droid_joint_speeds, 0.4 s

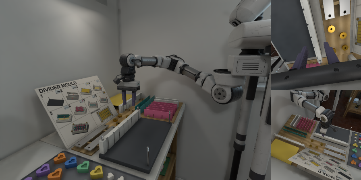R joints 35 110 -82 102 -69 93 -21, 696 159 143, 0 1 -100, 100 0 0, 42. Torso joints 579. Base. Camera 343 820 397, 42 -88 -24, -91 -42 -3

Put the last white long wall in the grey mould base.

[0.17, 0.01, 0.06, 0.02, 0.01, 0.06, -0.13, 0.62, 0.000, 0.000, 0.000, 0.000]
